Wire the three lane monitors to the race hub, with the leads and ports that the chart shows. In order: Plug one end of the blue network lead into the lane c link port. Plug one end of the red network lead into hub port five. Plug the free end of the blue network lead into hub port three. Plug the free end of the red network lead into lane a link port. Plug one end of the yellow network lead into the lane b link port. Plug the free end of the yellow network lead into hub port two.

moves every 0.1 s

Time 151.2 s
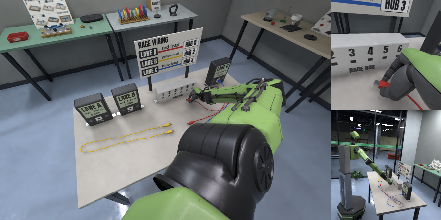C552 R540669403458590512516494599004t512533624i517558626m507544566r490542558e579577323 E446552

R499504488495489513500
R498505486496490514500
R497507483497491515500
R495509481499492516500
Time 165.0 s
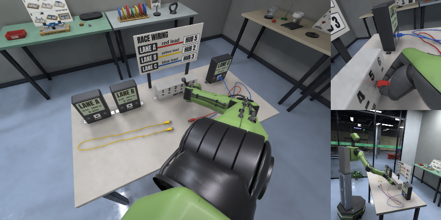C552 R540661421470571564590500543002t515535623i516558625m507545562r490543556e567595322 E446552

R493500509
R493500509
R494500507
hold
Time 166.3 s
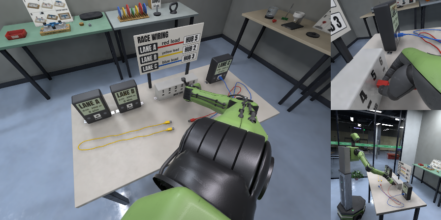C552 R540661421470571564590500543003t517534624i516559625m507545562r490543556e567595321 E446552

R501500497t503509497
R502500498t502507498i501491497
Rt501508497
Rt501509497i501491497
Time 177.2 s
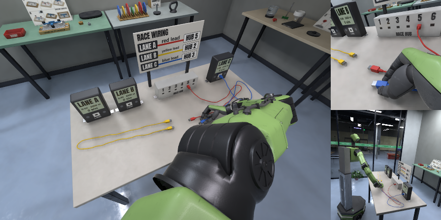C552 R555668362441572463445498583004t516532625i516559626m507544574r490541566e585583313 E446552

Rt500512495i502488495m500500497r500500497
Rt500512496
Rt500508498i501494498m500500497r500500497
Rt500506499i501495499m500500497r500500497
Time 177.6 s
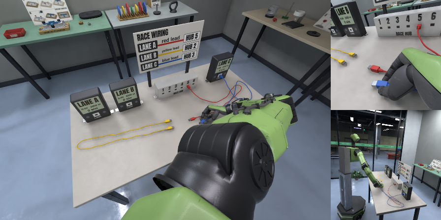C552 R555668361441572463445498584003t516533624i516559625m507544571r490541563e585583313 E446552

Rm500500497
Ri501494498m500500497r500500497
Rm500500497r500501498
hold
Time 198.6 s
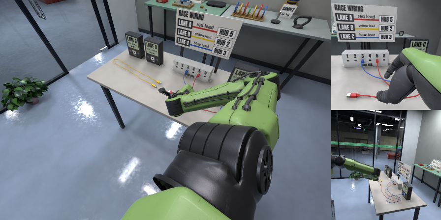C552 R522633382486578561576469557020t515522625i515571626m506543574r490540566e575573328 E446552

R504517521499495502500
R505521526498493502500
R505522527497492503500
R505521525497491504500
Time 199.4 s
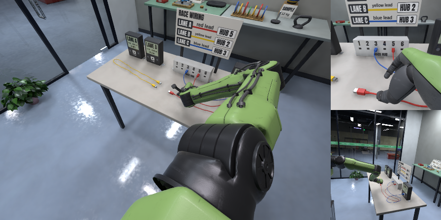C552 R524649402464580548565485575020t515522625i515571626m506543574r490540566e574566330 E446552

R505514517495494509500
R504513516495495511500
R503511514495496511500
R502507508497497507500
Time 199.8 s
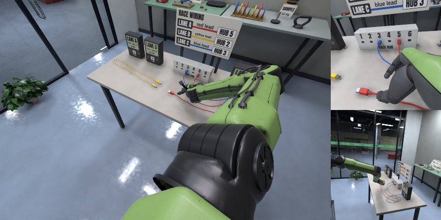C552 R525654407449577539561499579020t515522625i515571626m506543574r490540566e575569329 E446552

hold
hold
R498499501
R493502506502500503500
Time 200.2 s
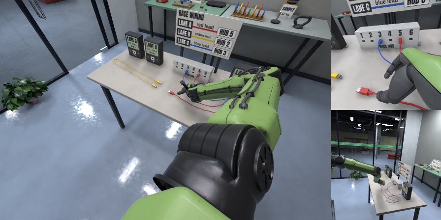C552 R525654408448576539560500580020t515522625i515571626m506543574r490540566e576570328 E446552

R486506511503500506500
R480510513503500506500
R478511514503499504500
R479513514503499501500
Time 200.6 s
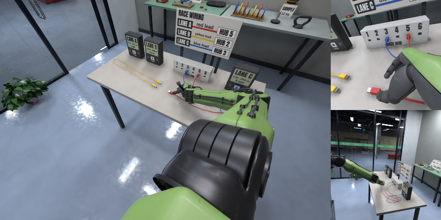C552 R517658413443571541559501581020t515522625i515571626m506543574r490540566e573588322 E446552

R482515513502499498500
R488516509501499497500
R494514505500499497500
R497511502
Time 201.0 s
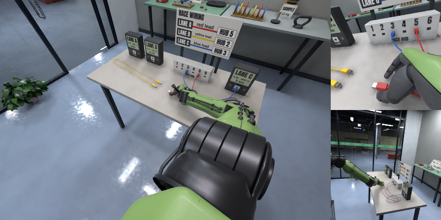C552 R512665416445572541558498581020t515522625i515571626m506543574r490540566e565600319 E446552

R498508501499500499500
R499505500
hold
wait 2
Rt499506500i500494500
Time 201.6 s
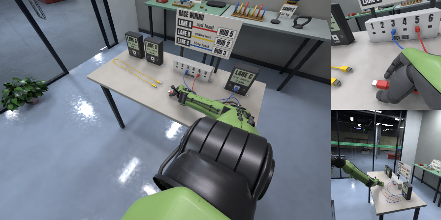C552 R512666416445573541558498581020t516523625i515571626m506543574r490540566e563602319 E446552

hold
Ri500494500
Rt499506500i500493500
Ri500493500
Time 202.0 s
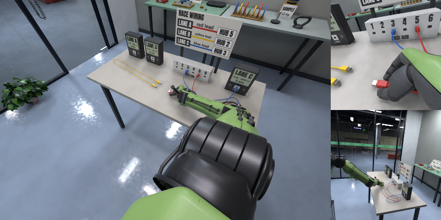C552 R512666416445573541558498581011t516528625i515565626m506543574r490540566e563602319 E446552

Rt499505499i500493499
Rt499506499i501492499
R500501500500500500500
Rt499503499i501496499
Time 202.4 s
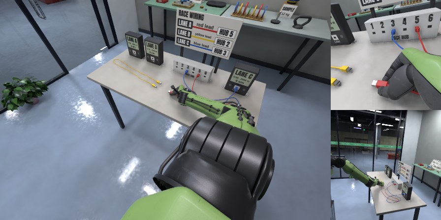C552 R512666416445573541558498581004t516532625i516559626m506543574r490540566e563602319 E446552

Rt499508497i501492497m500500498r500501499
Rt500513496i502488495m500500497r500500497
hold
Rt500512497i502490497m500500497r500500497
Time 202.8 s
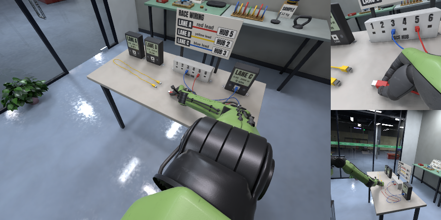C552 R512666416445573541558498581003t516533624i516558625m506543571r490540563e563602319 E446552

Rt500512496i502489496m500500497r500500497
Rt499511497i501490497m500500497
Rt499512496i501488496m500500497r500501497
Rt499508498i500492498m500500497r500501497
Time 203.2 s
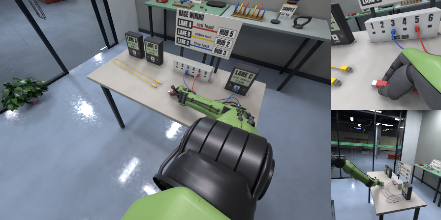C552 R512666416445573541558498581003t516533624i516558625m506544568r490540560e563602319 E446552

Rt500509497i502491497m500500497
Rt500511497i502489496m500500497r500501498
Rt500512496i502488495m500500497r500501498
R500496500t500516495i502485494m500501498
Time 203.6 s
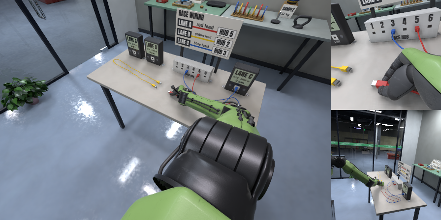C552 R512666416445573541558498581003t516533624i516558625m506544564r490542557e563602319 E446552

R500489500501501499500t501522492i503479491r500501499
R501482498501504497500t501515495i502486495m500501499r500501499
R504479494500507494500t501512496i500488496
R508481490500510493500t504512496i496488495
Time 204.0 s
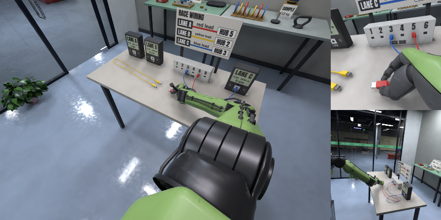C552 R513661415451575544562495578003t514534624i517558626m506545563r490543556e566598320 E446552

R511483487500511493500t505513496i501486495
R513487485499513493500t504517495i503483494
R514490484499514494500t503519493i504481492
R514491483499516495500t502522492i504478491
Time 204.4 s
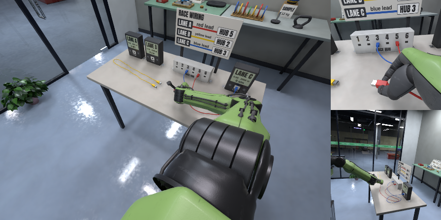C552 R520655410466579551575489566003t517534624i517558626m506545563r490543555e569594321 E446552

R514493483499517496500t502524490i503475488
R515494483500517496500t502527489i503473487
R516493482500517497500i505474487
R516493482501517497500
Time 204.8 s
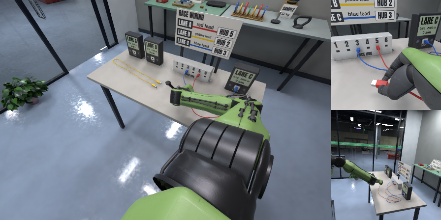C552 R527652403484581557587485546002t517534624i517558625m506545563r490543555e570594320 E446552

R515494482501517498500t503526489
R512495487501513498500
R506498493500507499500
Rt502524490i504477489
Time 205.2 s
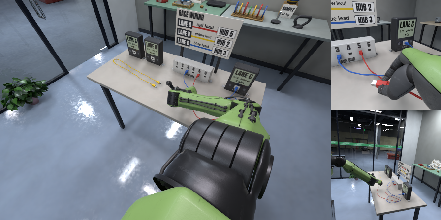C552 R533650397496580560594482530002t517534624i517558625m506545563r490543555e569596320 E446552

R500500500t501515495i502485494
Rt501511497i502488496
hold
Rt501512496
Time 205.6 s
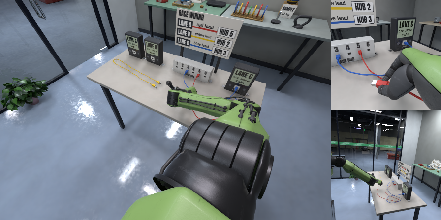C552 R533650397496580560594482529003t517533624i516558625m506545563r490543555e569596320 E446552

B503500500
B508500499
B514500499
B521500498
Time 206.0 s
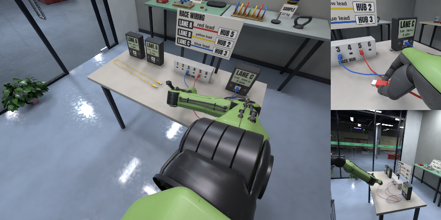C552 R533650397496580560594482529003t517534624i516559626m506545563r490543555e568596320 E446552

B527500498
B533500497
B539500497
B545500496
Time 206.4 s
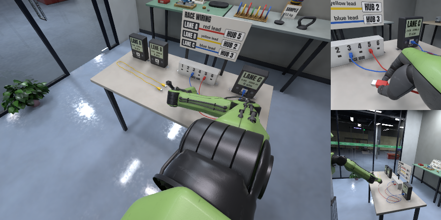C552 R533650397496580560594482529003t517534624i516559626m506545563r490543555e568596320 E446552

B550500496
B554500496
B559500495
B563500495
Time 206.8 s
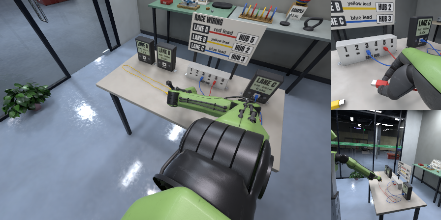C552 R533650397496580560594482529003t517534624i516559626m506545563r490543555e569596320 E446552

B567499495
B570499495
B572500496
B575500497
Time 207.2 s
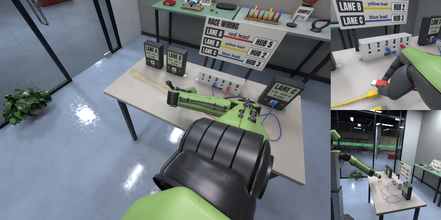C552 R533650397496580560594482529003t517534624i516559626m506545563r490543555e569596320 E446552

B576500495
B577499494
B577499494
B578499495
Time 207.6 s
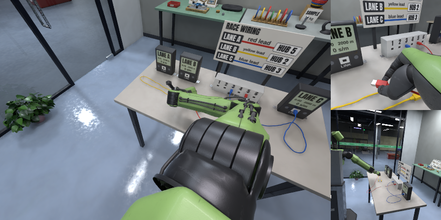C552 R533650397496580560594482529003t517534624i516559626m506545563r490543555e569596320 E446552

B577500496
B576500496
B574500495
B571499494
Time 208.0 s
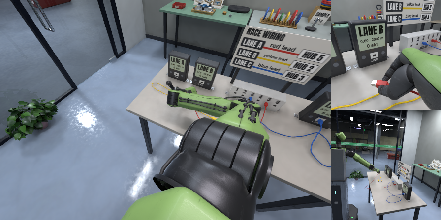C552 R533650397497580559594482529003t517534624i516559626m506545563r490543555e569596320 E446552

B569499495
B566500496
B562500498
B558500496
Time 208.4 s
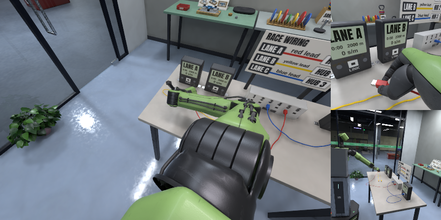C552 R533650397496580559594482529003t517534624i516559626m506545563r490543555e569596319 E446552

B553500495
B548500496
B543500497
B538500497
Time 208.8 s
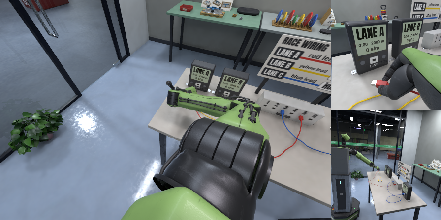C552 R533650397496580559594482529003t517534624i516559626m506545563r490543555e569596320 E446552

B531500498
B525500498
B519500499
B513500499
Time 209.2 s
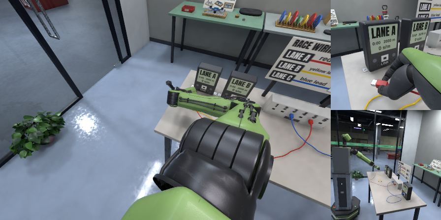C552 R533650397497580559594482529003t517534624i516559626m506545563r490543555e569596320 E446552

B506500500
hold
hold
hold
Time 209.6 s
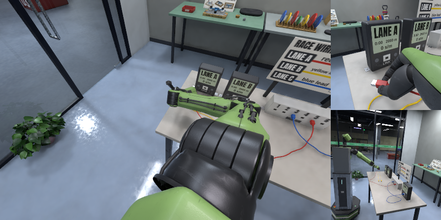C552 R533650397496580560594482529003t517534624i516559626m506545563r490543555e569596320 E446552

hold
Rt500511497i502486495
hold
hold
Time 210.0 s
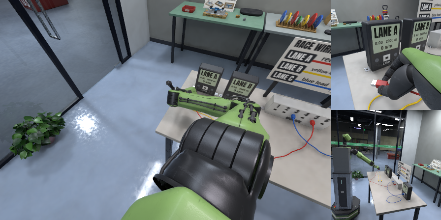C552 R533650397496580560594482529003t517533624i516558626m506545563r490543555e569596320 E446552

hold
hold
hold
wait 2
R508502500501507501500
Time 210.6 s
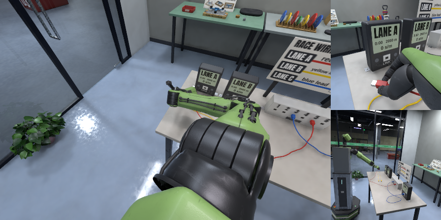C552 R533650397497580560594482529004t517533625i516558625m506545563r490543555e569596320 E446552

R516505500502514501500
R520506500502518501500
R520505500502518501500
R519504501503517501500t501513496i501488495
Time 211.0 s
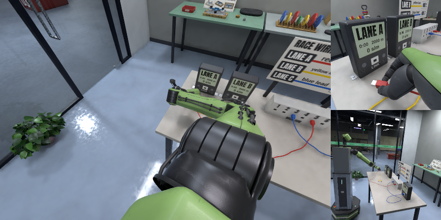C552 R542652397510578561599484504004t517533625i516558625m506545563r490543555e565599319 E446552

R520504501503517501500
R520504502503518501500
R520504503503518501500
R520504505504517501500
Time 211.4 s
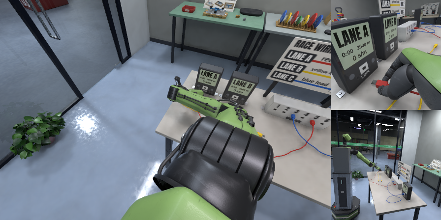C552 R551654398524576560597486479003t517533624i516558625m506545563r490543555e561602320 E446552

R520505506504517501500
R520505509505516502500
R520505512506515503500
R516503515504510503500
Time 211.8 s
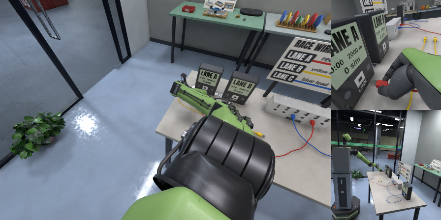C552 R559656402535573559590492457003t517533624i516558625m506545563r490543555e554603323 E446552

R511500516501505502500
R508498514500501502500t501515495i502485495
R505498511t501513496i502488496
R503499506
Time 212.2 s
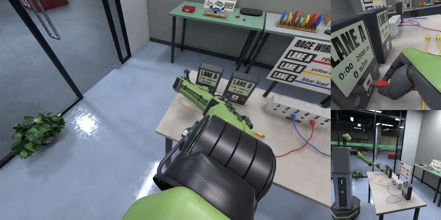C552 R562656408534574558589494456003t517533624i516558625m506545563r490543555e551602326 E446552

R501499502t501512496
hold
hold
R500499501499499500500
R500498502498499500500
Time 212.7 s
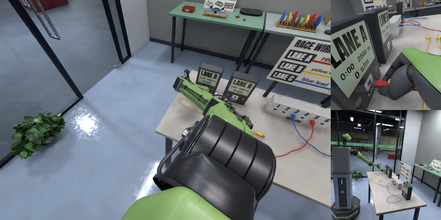C552 R562656408534574558590493456003t517533624i516558625m506545563r490543555e550602327 E446552

R501498504
R502499505
R502499505500500501500
R502499505
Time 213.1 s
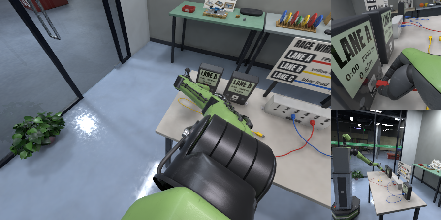C552 R563656410533575557590493457003t517533624i516558625m506545563r490543555e549601328 E446552

hold
Rt501513496i502486495
Rt502516495i503483494
Rt502519493i503480492
Rt503523491i505477489
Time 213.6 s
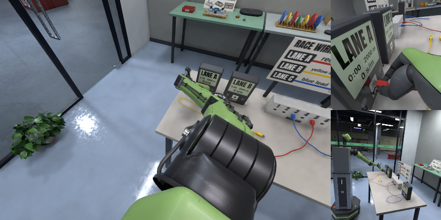C552 R563655411533575557590494457003t516534624i516558625m506545563r490543555e549601328 E446552

Rt503525490i505474488
Rt503526489i505473487
R501500503499499500500
R501500506499499501500
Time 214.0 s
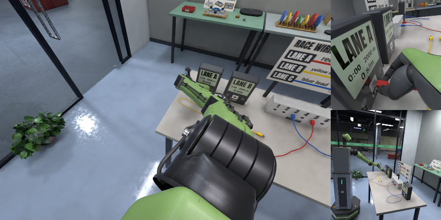C552 R563656411533575557590493457002t516534624i517558625m506545563r490543555e549601328 E446552

R502500508
R502500509500499502500
R502500510
R502500510500499502500
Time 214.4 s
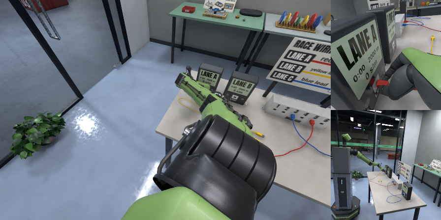C552 R564656413531576556590495457002t516535624i517559625m506545563r490543555e547600330 E446552

R502500509
hold
Rt506524490
hold
R501500505t506521492i504474488
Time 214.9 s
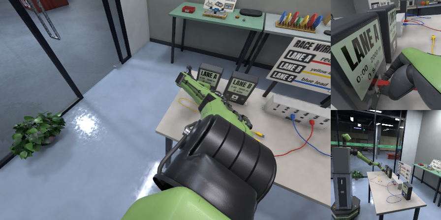C552 R564656414531577556590495457002t514536623i516559626m506545563r490543555e546600331 E446552

R500500503501499500500t506517494i503478491
R500500501501499499500t506514495i503481492
R499500499t506512497i503483494
R499500497501500499500t505511497i502485495
